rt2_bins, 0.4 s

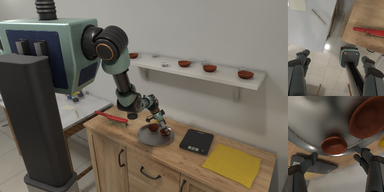R 551 -316 54, 23 -38 -89, 86 51 0, 92, tips 0 -55 145, 12 54 147, -12 54 147. L 482 335 273, 0 0 -100, 0 -100 0, 126, tips 0 75 145, 12 -74 147, -12 -74 147. Base. Camera -578 -608 834, 84 33 -43, 35 -94 -2

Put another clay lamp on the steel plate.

0 126 116 189 133 132 146 68 128 128 128 128 128 128 128 128 128 128 128 128 128 128 128 0 128 128 128 128 128 128 128 128 128 128 128 128
